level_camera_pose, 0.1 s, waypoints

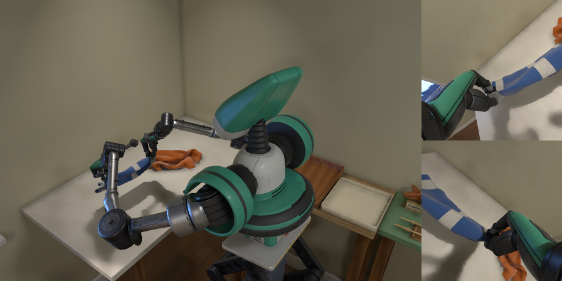R -268 902 1371, 1 100 0, -80 1 60, 3, tips 16 32 125, 25 48 125, 5 51 125, -10 43 56, -22 42 50. L -410 896 1186, 1 100 -1, 75 -1 -66, 3, tips 15 -37 126, 23 -55 126, 7 -55 125, -10 -43 56, -22 -41 51. Base. Camera 1072, 0 51 86, 100 0 0
R433725593501600500420501560003t500500500i500500500m500500500r500500500l500500500 L397724546501600499575499434003t500500500i500500500m500500500r500500500l500500500 B500500500

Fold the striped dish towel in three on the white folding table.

R437724590500600501420500560000t501521493i496491497m500492496r499499500 L402723543499600500575501434000t502476491i498511496m499509495
